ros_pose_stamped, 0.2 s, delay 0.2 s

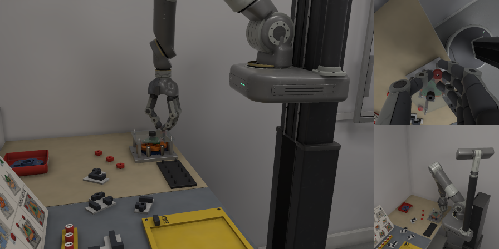R 370 -211 96, 0 0 -100, -90 43 0, 19, tips 0 -20 175, 30 10 176, 0 22 180, -30 11 176. Base. Camera 500 1082 467, -16 -95 -28, -99 16 2
pose: {position: {x: 0.3702, y: -0.2107, z: 0.0960}, orientation: {x: -0.533, y: 0.846, z: 0.001, w: 0.001}}
gripper: {position: 0.0189}
thumb: {thumb_x: 0.0000, thumb_y: -0.0197, thumb_z: 0.1755}
index: {index_x: 0.0303, index_y: 0.0104, index_z: 0.1761}
middle: {middle_x: 0.0000, middle_y: 0.0224, middle_z: 0.1796}
ring: {ring_x: -0.0303, ring_y: 0.0106, ring_z: 0.1759}
base: {forward: 0.0000, left: 0.0000, turn_left: 0.000}

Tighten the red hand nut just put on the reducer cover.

pose: {position: {x: 0.3694, y: -0.2115, z: 0.0959}, orientation: {x: -0.171, y: 0.985, z: 0.002, w: 0.002}}
gripper: {position: 0.0043}
thumb: {thumb_x: 0.0000, thumb_y: -0.0097, thumb_z: 0.1715}
index: {index_x: 0.0303, index_y: 0.0094, index_z: 0.1761}
middle: {middle_x: 0.0000, middle_y: 0.0094, middle_z: 0.1756}
ring: {ring_x: -0.0303, ring_y: 0.0103, ring_z: 0.1757}
base: {forward: 0.0002, left: -0.0001, turn_left: 0.000}
